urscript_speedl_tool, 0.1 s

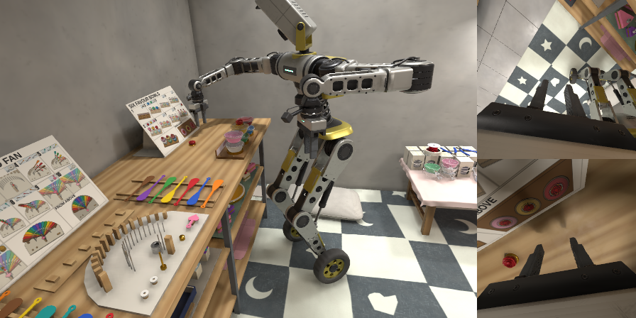R -257 482 1545, 0 100 0, 54 0 84, 52. L 193 386 825, 0 100 0, -18 0 98, 32. Base. Camera 552, -4 43 90, 100 9 0

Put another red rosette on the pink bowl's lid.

speedl(in_tool([0.000, 0.000, 0.000, 0.00, 0.00, 0.00]), a=5) # right
rq_move(135) # right
speedl(in_tool([0.000, 0.000, 0.000, 0.00, 0.00, 0.00]), a=5) # left
rq_move(180) # left
set_base([-0.006, 0.000, 0.50])
